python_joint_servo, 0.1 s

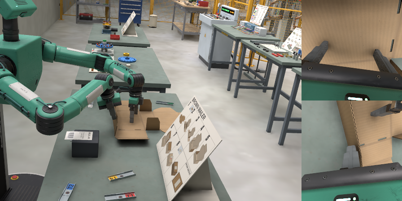R joints 76 36 -76 109 -108 82 -31, 589 -88 69, 24 23 -95, 95 15 27, 0. L joints 79 18 -82 74 78 -91 49, 681 61 15, 1 0 -100, 10 99 0, 110. Torso joints 581. Base. Camera 781 -1588 760, -1 93 -36, 100 4 8
right.servo_j([1.319, 0.634, -1.319, 1.896, -1.883, 1.430, -0.535])
right.gripper.move(0.000)
left.servo_j([1.379, 0.315, -1.434, 1.296, 1.366, -1.587, 0.863])
left.gripper.move(0.110)
torso.move(0.581)
base.move(0.000, 0.000, 0.000)

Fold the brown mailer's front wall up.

right.servo_j([1.291, 0.715, -1.320, 2.002, -1.890, 1.427, -0.510])
left.servo_j([1.365, 0.315, -1.440, 1.292, 1.364, -1.575, 0.854])
base.move(0.000, 0.000, -0.001)
